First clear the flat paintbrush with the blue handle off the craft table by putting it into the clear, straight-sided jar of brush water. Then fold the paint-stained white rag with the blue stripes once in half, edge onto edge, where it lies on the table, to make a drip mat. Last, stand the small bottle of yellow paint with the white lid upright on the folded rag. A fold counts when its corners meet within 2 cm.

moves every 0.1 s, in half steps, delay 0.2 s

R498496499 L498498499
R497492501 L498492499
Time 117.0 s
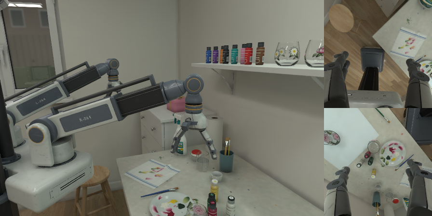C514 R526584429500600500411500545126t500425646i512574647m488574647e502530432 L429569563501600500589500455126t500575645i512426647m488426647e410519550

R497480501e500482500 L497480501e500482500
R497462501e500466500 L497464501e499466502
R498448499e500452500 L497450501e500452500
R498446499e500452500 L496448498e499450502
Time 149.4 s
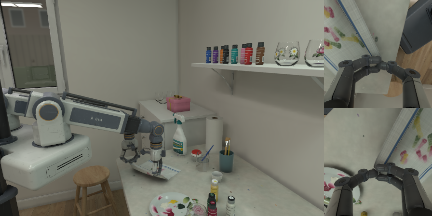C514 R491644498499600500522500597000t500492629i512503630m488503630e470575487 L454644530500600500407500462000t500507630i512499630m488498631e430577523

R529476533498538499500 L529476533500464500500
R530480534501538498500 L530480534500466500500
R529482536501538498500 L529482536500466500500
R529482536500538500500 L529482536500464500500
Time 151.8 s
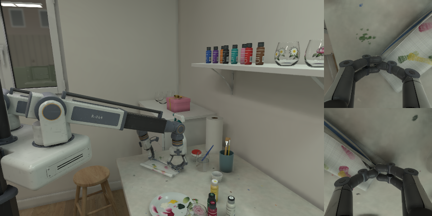C514 R519656529500600500600500504000t500492629i512503630m488503630e499587516 L482655563528595513505512401000t500506629i512500630m488498631e443590545

hold
R496480498500494500500 L499480497500504504500
R493456497500486500500 L496456494498510510500
R487438494500478500500 L494438489497516516500
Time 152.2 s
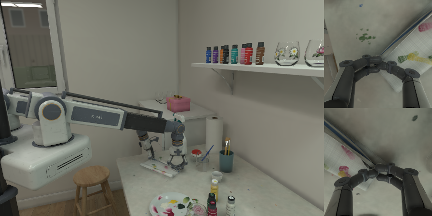C514 R519656529501600500600499504000t500492629i512503630m488503630e499587516 L482655563529595513506512401000t500506629i512500630m488498631e442590545

R483434490500472500500 L490434484495518520500
R477440483500470500500 L484440477494522522500
R473448472500470500500t500507496 L476448471493526523500
R470458466499470502500 L471456467494530522500
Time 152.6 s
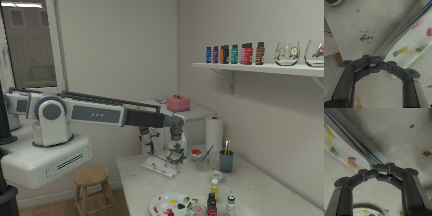C514 R517645528501600500598499518000t500492629i512502630m488503630e496578515 L481645561520598509495510401000t500506629i512500630m488498631e446580545

R468462465499468502500 L469462463495530520500
R464468463500466500500 L465470461495532515500
R461476460500466500500 L461478460498534510500i500505497
R461484457500464500500 L461484457499536506500
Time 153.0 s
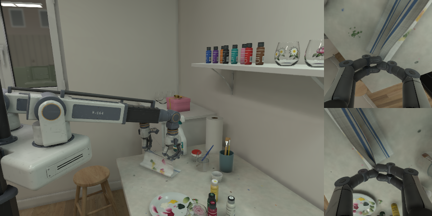C514 R511637522500600500592500539000t500492629i512502630m488503630e491571509 L475636554506600502474504403000t500506629i512499630m488498630e448571543

R460490454500464500500 L460488454498536504500
R458496454500464500500 L458496454498534504500
R458504454500466500500 L457504455499532502500
R469514468499474502500 L469514468499526502500
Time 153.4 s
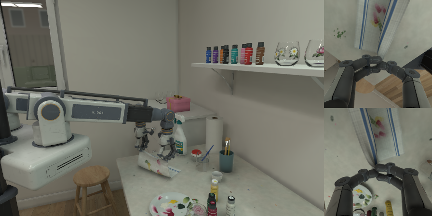C514 R504633513500600500579500561000t500492629i512502630m488503630e482568500 L467633545501600500451501413000t500506629i512499630m488499630e443568536

R484520483499484502500 L484522483500516500500
R496518498500492500500 L495518496500508500500
hold
Rm500494497
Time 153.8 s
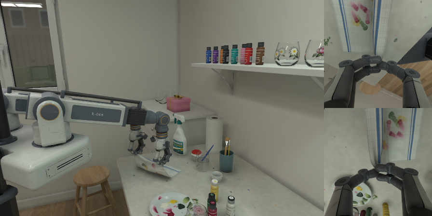C514 R498636506500600500566500575000t500492629i512502630m488503630e477569494 L461635538500600500436500423000t500506629i512499630m488499630e438571530

L497498501
hold
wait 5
R506490505500506500500 L505490504500490500500
R517486515500514500500 L515486511500480500500
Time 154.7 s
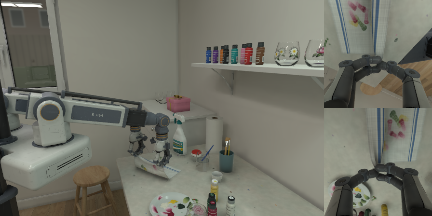C514 R498638507500600500565500576000t500492629i512502630m488503630e477570494 L461637538500600500435500424000t500506629i512499630m488499630e438572530

R529488532500522500500 L527488524500472500500
R536496541500528500500 L534496536500468500500
R540504546500534500500 L537504544501466498500
R537508544500536500500 L535510543502464496500
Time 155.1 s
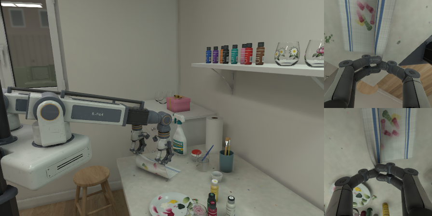C514 R501636510500600500572500570000t500492629i512502630m488503630e480569497 L464635541500600500444500417000t500506629i512499630m488499630e441570532

R530514539500534500500 L529514538502464492500
R525518532501534498500 L525518532503466488500
R522522528501534498500 L522522528504468486500
R520524527501532498500 L521524525505468485500
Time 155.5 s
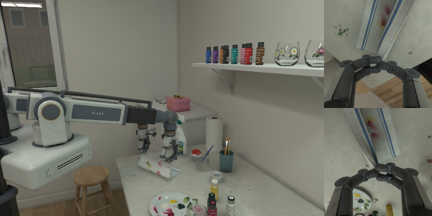C514 R509638519499600500586501551000t500492629i512503630m488503630e489572506 L472637550502600501467501406000t500506629i512499630m488499630e447572540

R519528525500532500500 L519528526503468484500
R518534522500532500500 L515534525504468482500
R517538519500528500500 L514538522504472482500
R516540518501522498500 L513540519504476482500
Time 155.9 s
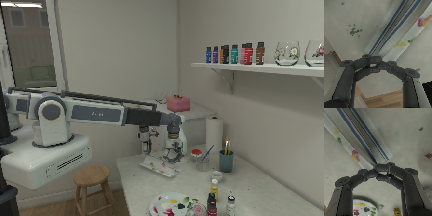C514 R514644525500600500596500529000t500492629i512503630m488503630e493577511 L477643555511599505490506401000t500506629i512500630m488499630e447578543

R515540516501516498500 L511542519503484484500
R512538512500512500500 L508538515504490486500
R506524507 L503524508502494490500
hold
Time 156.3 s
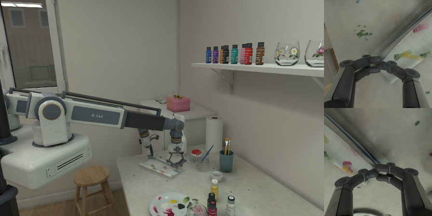C514 R518652529500600500599500512000t500492629i512503630m488503630e498584515 L480652560522597510508508401000t500506629i512500630m488499630e444586544

R498496499501500498500
hold
hold
R504496502 L502498505502500496500
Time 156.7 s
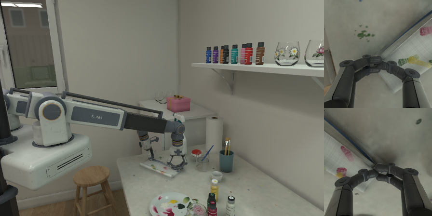C514 R518656530500600500600500509000t500492629i512503630m488503630e499588516 L481655561526596511511509401000t500506629i512500630m488499630e443590544

R506498505 L506500511503500495500
R507504508 L506504511504500491500
R506508507 L505508509504500491500
R503506504
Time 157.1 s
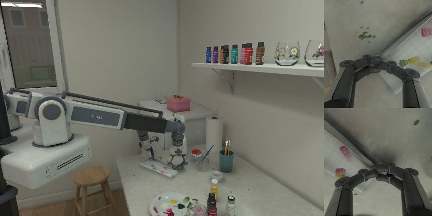C514 R519656530500600500600500509000t500492629i512503630m488503630e499588517 L482655563527595512511509401000t500506629i512500630m488499630e443590545

hold
L497496501
hold
R500496500m500495497
